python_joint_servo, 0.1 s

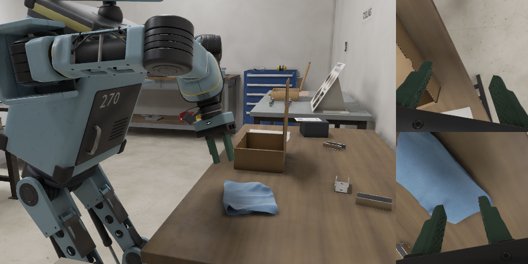R joints 120 8 -110 108 74 -81 33, 436 -7 95, 31 -13 -94, -89 32 -33, 41. L joints 106 76 -71 142 -82 99 -61, 314 303 207, 0 0 -100, -80 60 0, 72. Torso joints 435. Base. Camera 633 -866 378, -29 93 -23, 95 30 -1
right.servo_j([2.092, 0.141, -1.916, 1.890, 1.283, -1.414, 0.580])
right.gripper.move(0.041)
left.servo_j([1.846, 1.323, -1.234, 2.471, -1.427, 1.727, -1.060])
left.gripper.move(0.072)
torso.move(0.435)
base.move(0.000, 0.000, 0.000)

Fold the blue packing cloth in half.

right.servo_j([2.111, 0.239, -1.909, 1.926, 1.324, -1.357, 0.414])
left.servo_j([1.892, 1.131, -1.314, 2.422, -1.460, 1.718, -0.780])
left.gripper.move(0.067)
